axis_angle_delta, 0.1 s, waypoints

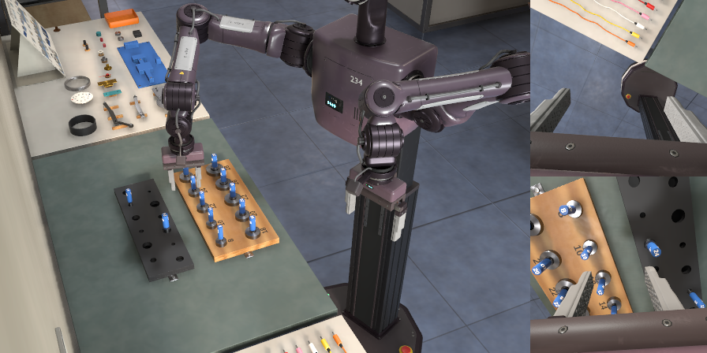R 461 -287 173, 0 0 -100, 82 -57 0, 60. L 428 322 400, 0 0 -100, 0 -100 0, 110. Base. Camera 1320 921 1350, -55 -56 -62, -71 70 -1

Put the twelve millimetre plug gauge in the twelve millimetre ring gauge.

done
